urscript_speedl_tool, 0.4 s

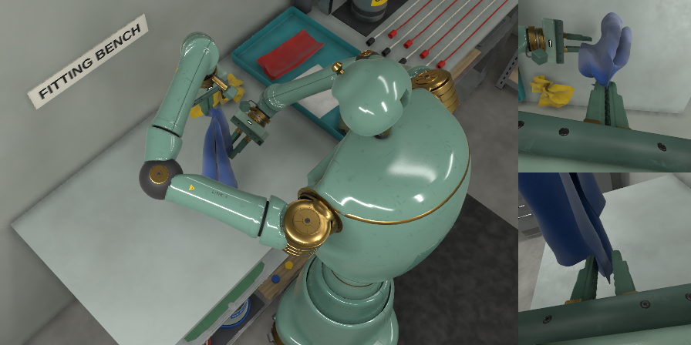R -81 1383 855, -65 42 -63, -70 0 71, 20. L -124 1117 819, 0 100 0, -77 0 -63, 3. Base. Camera 2330, 1 87 49, 100 -1 0

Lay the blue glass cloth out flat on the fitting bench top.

speedl(in_tool([0.000, 0.001, 0.000, 0.00, 0.00, 0.00]), a=5) # right
rq_move(220) # right
speedl(in_tool([0.000, 0.000, 0.000, 0.00, 0.00, 0.00]), a=5) # left
rq_move(244) # left
set_base([0.000, 0.000, 0.000])
